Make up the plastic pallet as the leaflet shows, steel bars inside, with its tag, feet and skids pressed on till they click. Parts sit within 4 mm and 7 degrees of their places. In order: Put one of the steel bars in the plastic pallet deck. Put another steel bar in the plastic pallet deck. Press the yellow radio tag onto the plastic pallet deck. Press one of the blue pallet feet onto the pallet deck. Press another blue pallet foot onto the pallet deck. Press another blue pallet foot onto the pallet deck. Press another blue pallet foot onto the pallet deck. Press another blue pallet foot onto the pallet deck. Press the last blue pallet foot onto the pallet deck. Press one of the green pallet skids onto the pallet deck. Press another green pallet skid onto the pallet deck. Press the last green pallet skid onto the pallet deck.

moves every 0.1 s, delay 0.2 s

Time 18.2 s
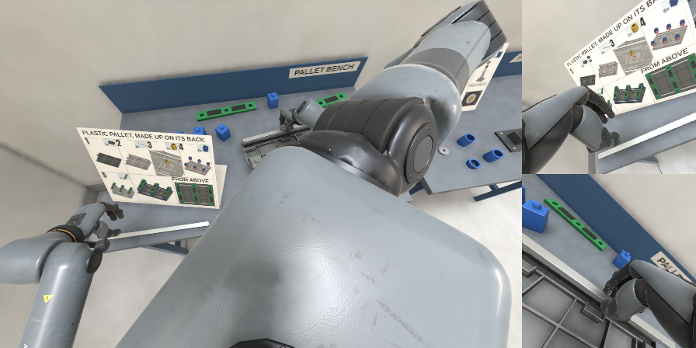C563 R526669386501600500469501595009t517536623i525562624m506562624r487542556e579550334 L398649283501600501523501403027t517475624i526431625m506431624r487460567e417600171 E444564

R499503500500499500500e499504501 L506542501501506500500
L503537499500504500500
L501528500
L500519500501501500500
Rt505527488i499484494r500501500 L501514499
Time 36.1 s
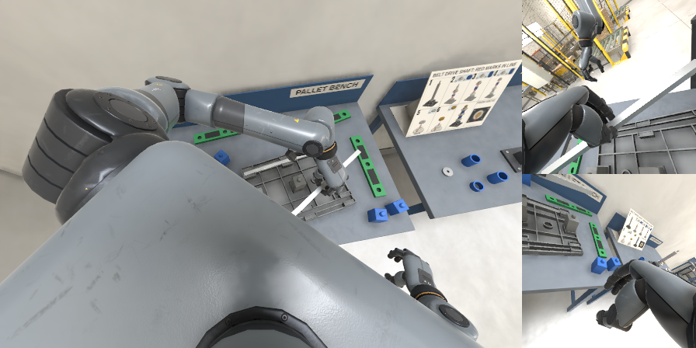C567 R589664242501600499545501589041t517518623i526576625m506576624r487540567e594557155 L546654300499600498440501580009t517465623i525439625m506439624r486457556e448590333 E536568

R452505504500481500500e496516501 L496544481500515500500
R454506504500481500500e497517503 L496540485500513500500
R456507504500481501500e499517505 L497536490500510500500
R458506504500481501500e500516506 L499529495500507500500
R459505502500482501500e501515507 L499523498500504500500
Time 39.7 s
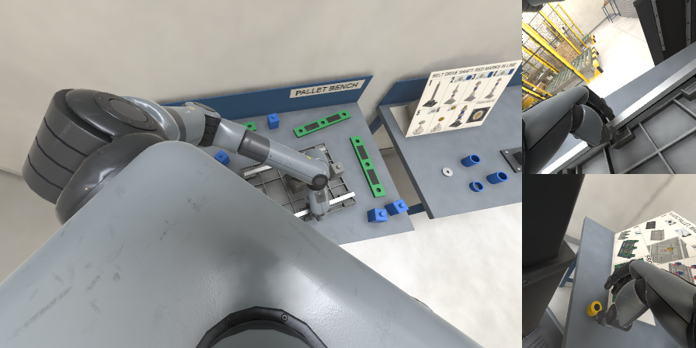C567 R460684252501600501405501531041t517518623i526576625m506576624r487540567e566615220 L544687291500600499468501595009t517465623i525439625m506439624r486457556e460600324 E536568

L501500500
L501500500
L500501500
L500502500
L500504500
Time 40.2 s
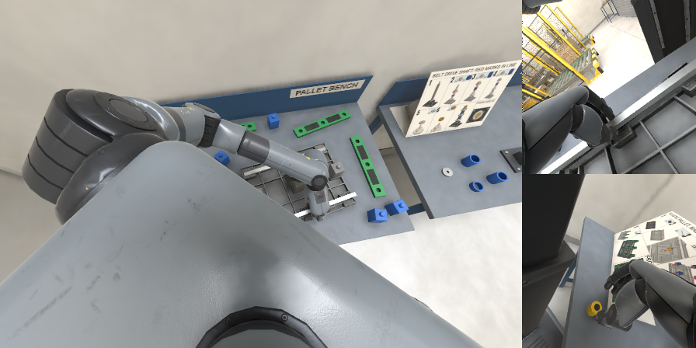C567 R460684252501600501405501531041t517518623i526576625m506576624r487540567e566615220 L545687291502600499469502595009t517465623i525439625m506439624r486457556e460600324 E536568

L500505500
L500504499
L500503499
L500502499
L500502499500499500500
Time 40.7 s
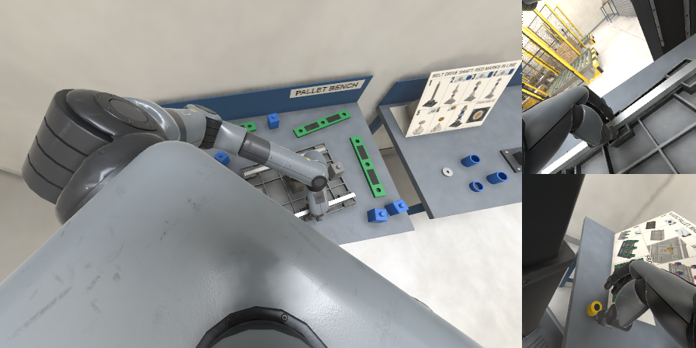C567 R460684252501600501405501531041t517518623i526576625m506576624r487540567e566615220 L545690291502600498469502595009t517465623i525439625m506439624r486457556e461601323 E536568

L499501499
L499500500501501499500
L499501501
L499501501
L499501500
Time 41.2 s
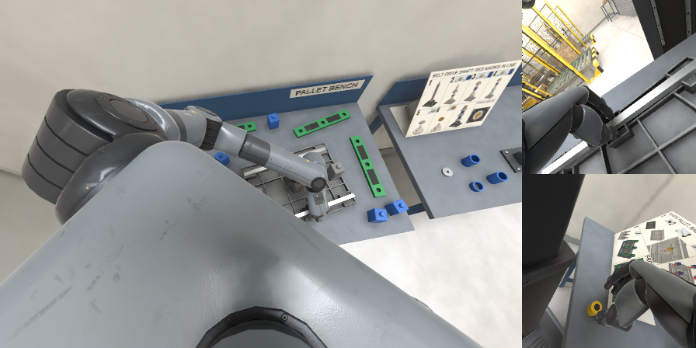C567 R460684252501600501405501531041t517518623i526576625m506576624r487540567e566615220 L545691290503600499469502595009t517465623i525439625m506439624r486457556e461601323 E536568

L500501500500500499500
L500502500
hold
hold
hold
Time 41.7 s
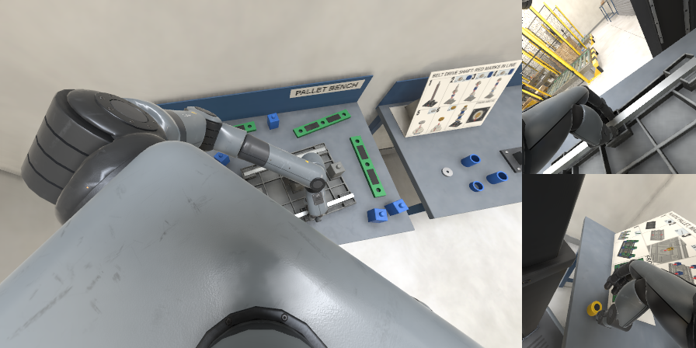C567 R460684252501600501405501531041t517518623i526576625m506576624r487540567e566615220 L545692290504600499469502595009t517465623i525439625m506439624r486457556e461601322 E536568

R501507500 L500500499
R502514500500500501500 L500501499t504478491i499513495m500509496
R502518500 L500500499t501492498i500504499m500503499
R503520500t500503500i500497500m500497500 Lt500501500i500499500m500499500
R502516500t500505500i500495500m500495500 L500499499t500501500i500499500m500498500
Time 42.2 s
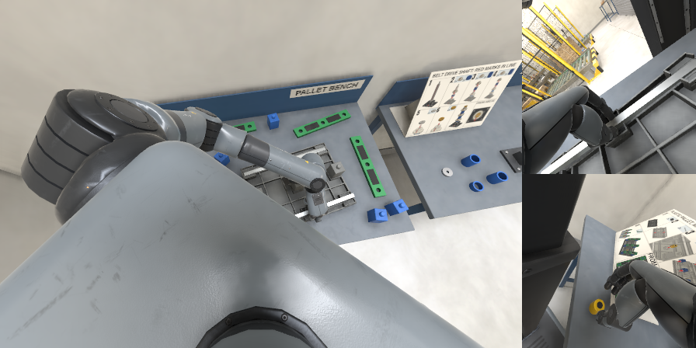C567 R461689252500600501405500531041t517518623i526576625m506576624r487540567e565615219 L545692290504600499469502595009t517465624i525439625m506440624r486457556e461602322 E536568

R501510500t500505500m500495500 L500498499t500499500m500499500
R500505500t500504500i500495500m500495500 L500496500500500501500t500500499m500499501
Rt500503500i500495500m500495500 L500494500500501503500t500503500i500496500m500496501
Rt500503500i500495500m500495500 Lt500508500i501494500m500493500r500501504
Rt500503500i500495500m500495500 L501498500t500507500i500496500m500496500r500502506
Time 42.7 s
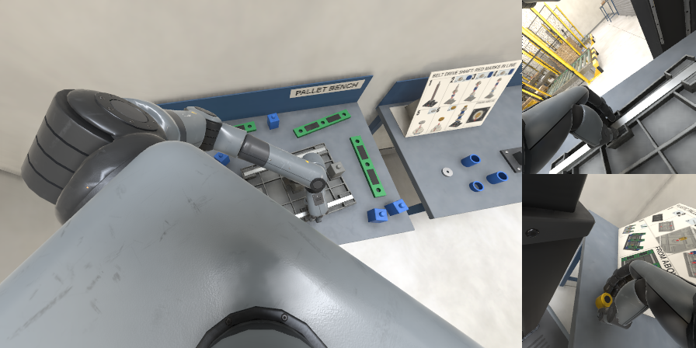C567 R461694253500600501405500531028t517524623i525568625m506568624r487540567e563616218 L545690290502600499469502595013t517467623i525437625m506437625r486457556e461601323 E536568

R500500500t500503500i500495500m500495500 Lr500502507
Rt500504500i500495500m500495500 Lr500501505
Rt500499500i500500499m500495500 Lr500500504
Rt500505499i500497499m500498499
R500499500t501517496i499492498m500494497r500500498 L500499500
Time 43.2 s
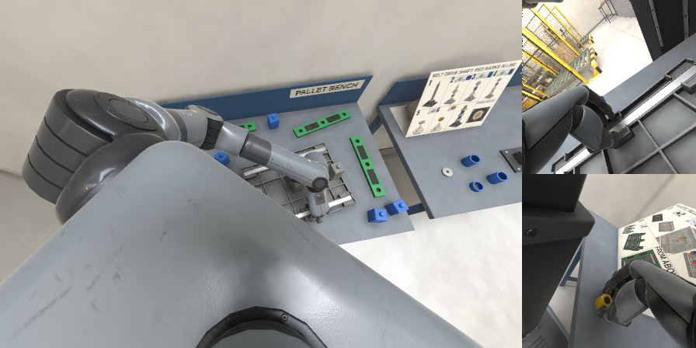C567 R461694253500600501405500531021t517526624i525563625m506562625r487540567e563616218 L545690290502600499470501595024t517473623i525433625m506433625r487460565e462601323 E536568

R500493500t502523493i499489497m500492495r500500497 L500493500
R501486499t502521494r500500497 L499485501
R504477498500501500500i499488496m500490496r500500497 L495476503
R510472497500503500500t503521493r500500497 L489470504499500500500t500503501i500497500m500497500
R522469494500506500500t503523493i499487496m500489496r500500497 L478468508t500508501i501492500m500491500
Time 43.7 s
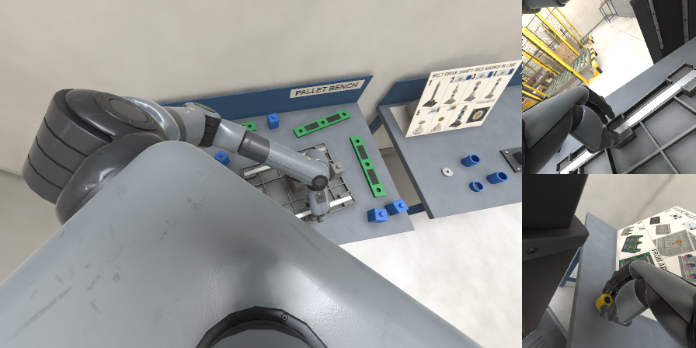C567 R462688252500600501405500532017t516528623i525563625m506561624r487541563e566615218 L544684291502600499470501595024t517474623i525433625m506433625r487459566e459599325 E536568

R535471491500507500500t504526491i499486495m500488495r500500497 L467469512t500513500i501487500m500486500
R544478490500509499500t504528490i499484495m500487494e538483475 L458473514500501501500t500515500i501485500m500485500
R549485492500510499500t504529489r500501497 L452478515
R552490497499512500500i499484494m500487494 L447484517
R553493503499513500500 L446488518499501501500
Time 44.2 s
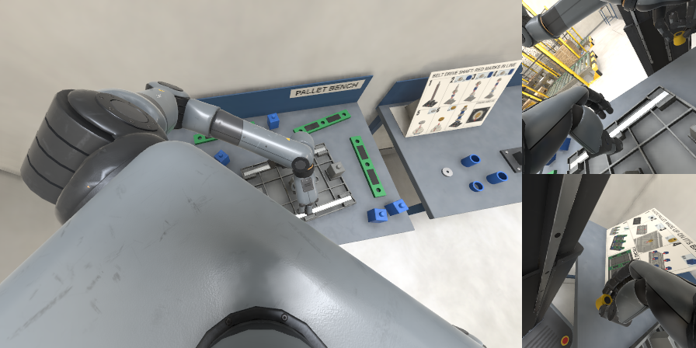C567 R481675248500600501411500545017t516528623i525562625m506561624r487541559e584607206 L526668297502600499470502596057t517490624i527416625m506416625r487459566e439588332 E536568

R553494510500513499500t505528489r500501499 L446492517
R554494516500514499500 L446494517500502501500
R551495520500515500500 L448495518
R548497524500516500500 L449496518
R546498529500516499500e511484494 L447496519500501501500
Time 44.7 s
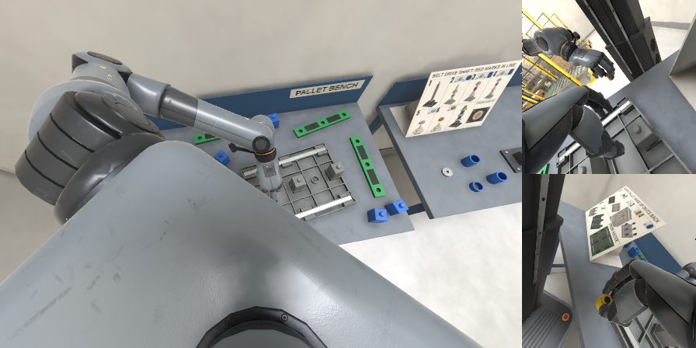C567 R510671254500600500426500567016t517529623i525563625m506561624r486542557e598593192 L497663307501600499472501596061t517492624i527415625m506415625r487459566e416570331 E536568

R544499533500516499500e509489501 L445497520500502501500
R540500538500515500500 L446498521
R536500541500515500500 L447499521499501501500
R532500544501516499500 L448501520
R528501545501516499500 L448503519500501501500
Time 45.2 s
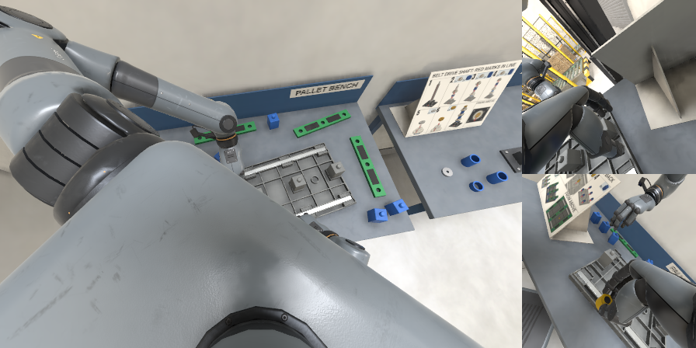C567 R533670273500600500448500585016t517529623i525563625m506561624r486542557e603588192 L468662318501600499474502597061t517492624i527415625m506415625r487459566e405550327 E536568

R525502547500515499500e497509523 L447505519500502500500
R524501550500514500500e497509529 L447506518
R522502552500513500500e494511530 L447506517500501501500
R519504551500512500500e491513531 L448506517
R517506551501511499500e489513533 L448507517500501501500
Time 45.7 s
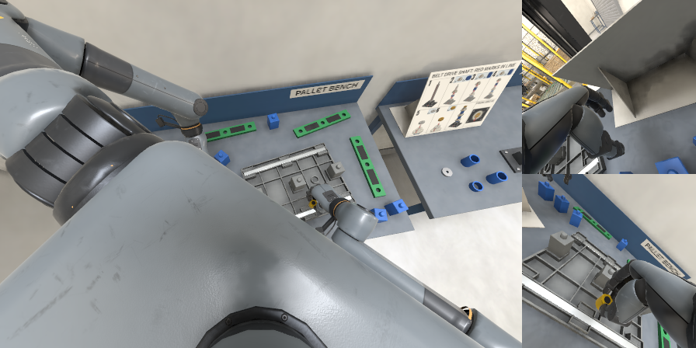C567 R547672299500600499473501596016t517529623i525563625m506561624r486542557e601593205 L440664328501600498476502597061t517492624i527415625m506415625r487459566e402541323 E536568

R516510549501510499500e487512533 L449509516
R512515542500508500500e484511530 L454512515500501501500
R509520534500506500500e482511525 L462515514
R506523521501505499500e482511516 L473518510
R503524509 L483520506
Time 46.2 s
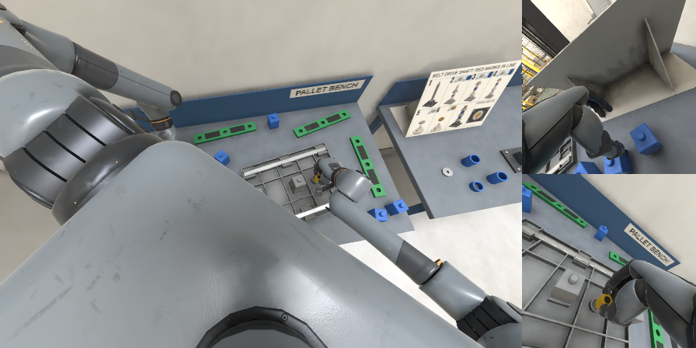C567 R555678323500600499490501599016t517529623i525563625m506561624r486542557e594599223 L414670337500600498478502597061t517492624i527415625m506415625r487459566e401544322 E536568

R501519501 L492517502
R500512499 L498513499
R500506499
R500504499500501500500 L501502500
R500502500
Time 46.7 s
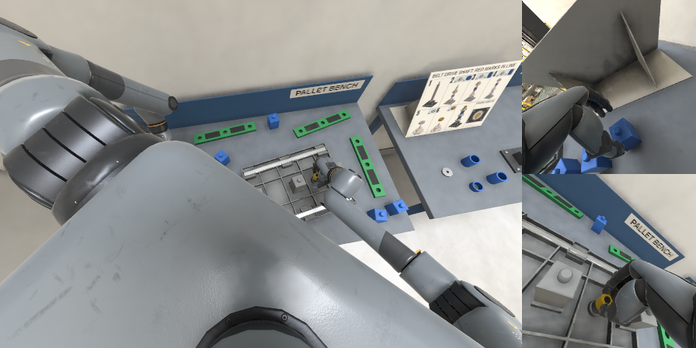C567 R555687326501600499492501600016t517529623i525563625m506561624r486542557e588603225 L410678339500600498478502597061t517492624i527415625m506415625r487459566e401552322 E536568

L500500500
hold
hold
R500503498 L500509500500501500500e503507502
R500506498501500501500 L501518501e505516503
R500507499 L501524501e506523502
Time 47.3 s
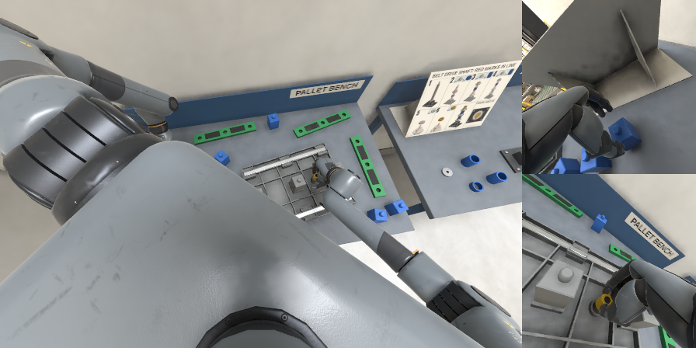C567 R555688325501600499493501600016t517529623i525563625m506561624r486542557e587603225 L409679339499600498478502598061t517492624i527415625m506415625r487459566e402554323 E536568

R500507500 L500525500t500498500i500502500m500503500
R500506501 L501521500t500493500i499507500m500508500
R500507500 L501514500t500489500i499511500m500512500
R500510500 Lt500490500i499511500m500512500
R499513500 L500502502t500490500i499512500m500512500
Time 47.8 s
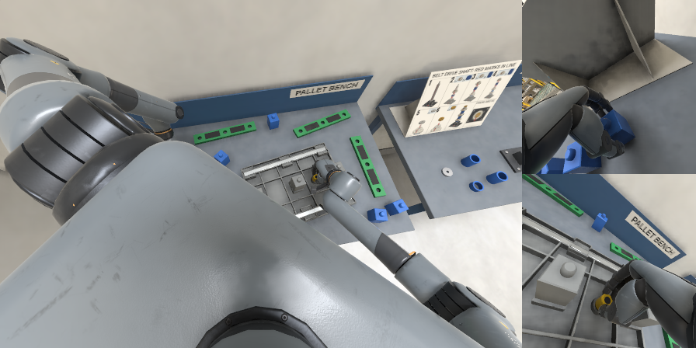C567 R556690326500600501493499600017t516528623i525562624m506560624r486542557e586604225 L410690339500600498479502598051t517488624i527419625m506420625r487459566e405565324 E536568

R499509501 Lt500497499i500502499m500502499
R499506500 Lt501485497i500506498m500506497r500500498
Lt502473493i499511497m500511495r500500497
Lt502471492i499513497m500513495
R499504500 Lt503470492i499516497m500516495r500500497
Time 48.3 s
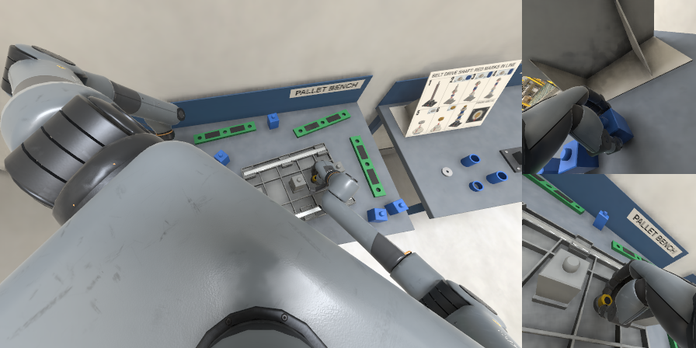C567 R556693326500600501493499600017t516527623i525561624m506560624r486542557e584605226 L410691340499600498479501598039t517482624i526426625m506427625r487459565e405565324 E536568

R499502499 Lm500517495r500500497
R499501500
R499500500 Li499516496r500500497
hold
hold
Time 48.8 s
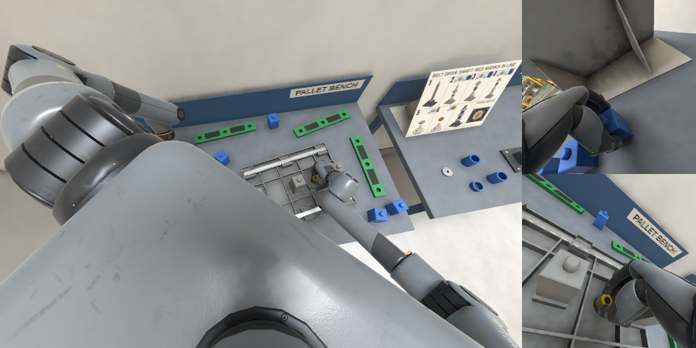C567 R555692325500600500493500600017t516527623i525561624m506560624r486542557e585605225 L410691339499600498479502598038t517481624i526427625m506427625r487459561e405565323 E536568

Lt503470491r500499498
Rt504523493i499489496m500491496 L500499500
R499501500t501508498i500496499m500497499 L500493500
Rt500499500i500501500m500501500 L500484500r500499499
Rt500499500i500501500 L502475502
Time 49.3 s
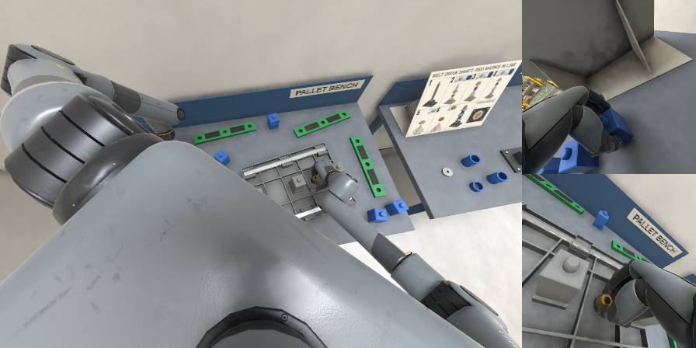C567 R556692325500600500493500600017t516527623i525562624m506560624r486542557e585605225 L410690339499600498479502598038t516482623i526427625m506427625r487458557e404564323 E536568

Rt500499500i500502500m500502500 L506468503
Rt500499500i500502500m500502500 L516463507
R500499500t500495500i501506500m500508500r500499502 L527462511500500500500
R500492500t501492500i501509500m500513500r500499505 L537466513
R501484500t501495500m500510500r500498506 L544472513
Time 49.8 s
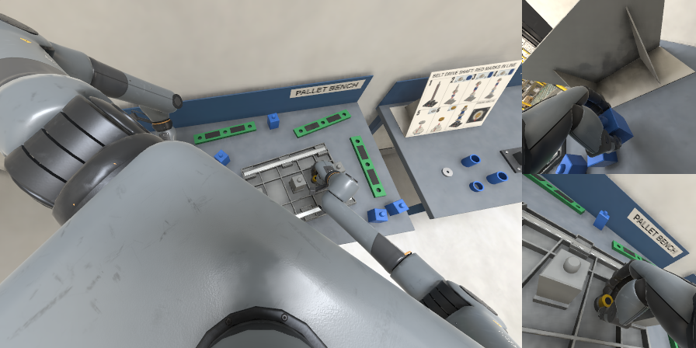C567 R555693325500600500493500600025t516523623i525566624m506565624r487542557e585605225 L417672342499600499479501598038t517482623i526427625m506427625r486457557e402548324 E536568

R503475499500502500500t500499500m500504500r500499506 L550480513
R505467498500504500500t500500501i500503500m500502500r500499505 L552486512
R512462495500508500500t500494500i501508500m500507500r500500503e518488489 L554489507e511509511
R521461492499512499500t500490500i501512500m500511500 L556491502
R530467488499515500500r500500501 L555493494
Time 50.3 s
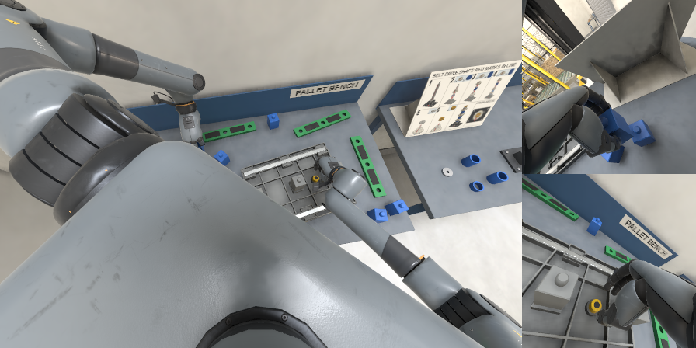C567 R558678324500600500500500600042t517517624i526576624m506577624r487540566e592601220 L444662348499600499479501598038t517482623i526427625m506427625r486457557e406548327 E536568

R537474485500518500500 L553494485500499500500
R540481483500519500500t500498500 L550496477500498500500
R539485483500519500500 L547498471500497499500
R538490484499519500500e505495482 L542500466500496499500
R537493484499519499500e504495485 L537501462500496499500
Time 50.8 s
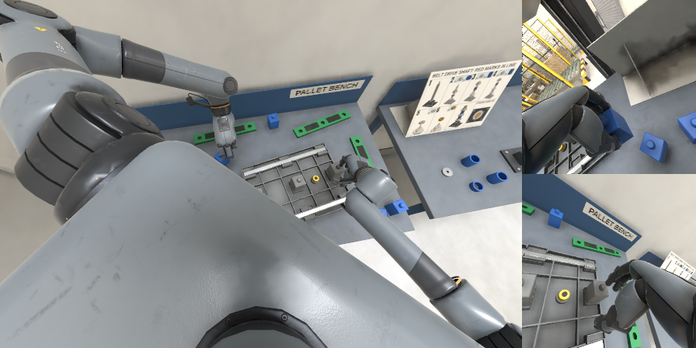C567 R577664316500600500532500595060t516509624i527585624m506585624r487540567e597598208 L471660339499600498476501597038t517482623i526427625m506427625r486457557e410555331 E536568

R537495484500519499500e502497486 L533503457500496500500
R536497485500519500500 L531504453500495500500
R537500485500519500500 L528504450500496499500e506515501
R537502484500519500500 L526505450500497499500
R538503483499519500500 L525507450
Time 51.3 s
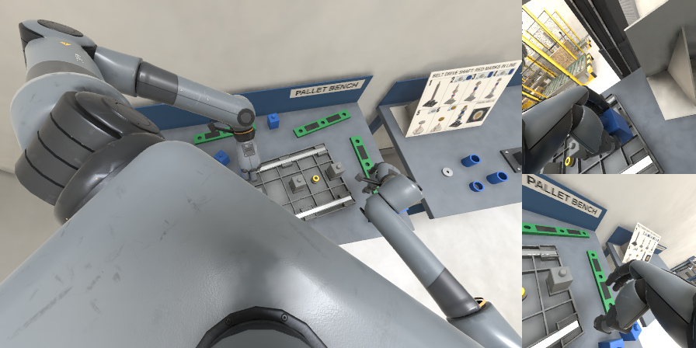C567 R597662308500600500564500577060t516508624i527585624m506585624r487540567e598596200 L489661315499600499469501595038t517482623i526427625m506427625r486457557e413562332 E536568

R540503483499519499500e500497494 L523510449
R543506482500519499500e500496495 L521513451
R545508483500518499500e500498496 L519516453
R541514483500515500500e499501499 L515519458
R535519485500512500500e498503501 L511521464
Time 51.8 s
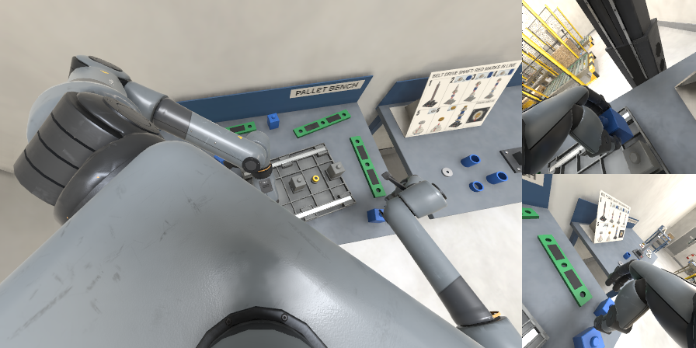C567 R619665298500600499587500550060t516508624i527585624m506585624r487540567e597595197 L501668288499600498467501595038t517482623i526427625m506427625r486457557e420579329 E536568

R523522489500509500500e496505504 L507523476
R513522494500506500500 L503522486
R505518498499503499500 L502516495
R501512500 L501511498
R500506500 L500506500
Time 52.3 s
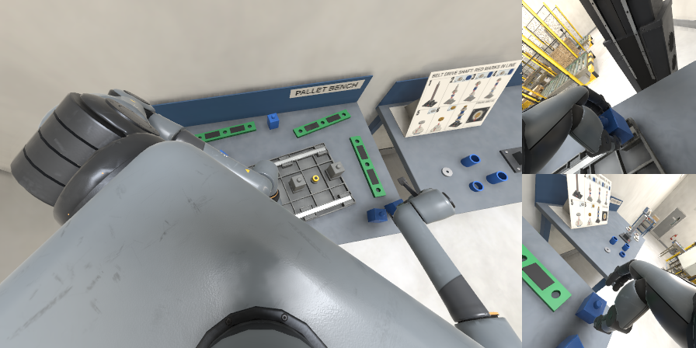C567 R631676293499600499593501537060t516508624i527585624m506585624r487540567e595598199 L505679277499600498467501595038t517482623i526427625m506427625r486457557e425590323 E536568

L500504500
L500501500
hold
hold
hold
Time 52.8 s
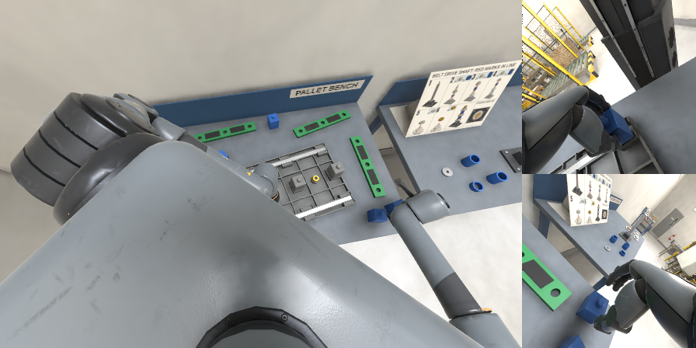C567 R631677293500600499593500537060t516508624i527585624m506585624r487540567e595598199 L505681277499600498467501595038t517482623i526427625m506427625r486457557e425591323 E536568

R500509500501501500500 L498502500499500497500
R500519501 L497504499498501495500
R499524501500501501500 L497505499
R498524501t500503500i500497500m500497500 L499505500t504470491
R499520500t500509500i499491500m500492500 L500505500
R500513500t500512500i499488500m500488500 L500505500
